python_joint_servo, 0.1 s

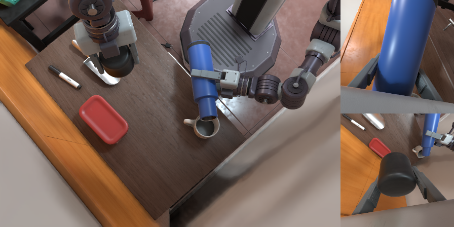R joints 120 -8 -120 47 -65 47 89, 639 56 433, 11 25 -96, -91 42 0, 71. L joints -6 18 17 98 -70 2 97, 460 149 118, 57 -79 -22, -5 24 -97, 72. Torso joints 808. Camera 696 305 1178, -9 -11 -99, -75 66 0
right.servo_j([2.093, -0.132, -2.100, 0.827, -1.134, 0.818, 1.552])
right.gripper.move(0.071)
left.servo_j([-0.100, 0.306, 0.288, 1.712, -1.214, 0.032, 1.695])
left.gripper.move(0.072)
torso.move(0.808)

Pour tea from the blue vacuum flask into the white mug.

right.servo_j([2.094, -0.129, -2.096, 0.832, -1.135, 0.814, 1.553])
right.gripper.move(0.062)
left.servo_j([-0.100, 0.328, 0.270, 1.723, -1.198, 0.067, 1.770])
left.gripper.move(0.063)
